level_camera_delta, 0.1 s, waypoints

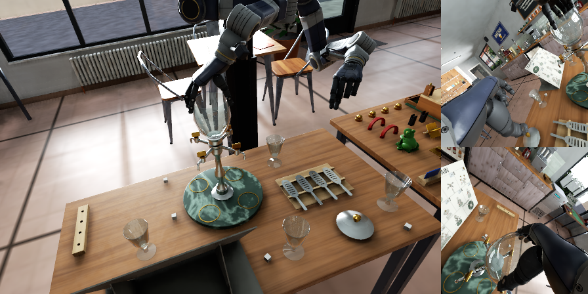R -68 370 687, 0 100 0, -99 0 -14, 96, tips 15 -13 122, 21 105 124, 4 103 126, -13 101 122, -28 99 105. L 312 434 735, -27 86 -42, 47 50 73, 48, tips 15 -4 124, 15 -89 125, 6 -43 74, -10 -40 66, -21 -39 59. Base. Camera 765, -6 61 79, 99 10 0

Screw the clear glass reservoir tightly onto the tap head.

R499501499500527500490t499509502i500495502m500495501r501498500l500500500 L500500499500500500499t500500500i499499500m500500500r500500499l500500499 B501500500
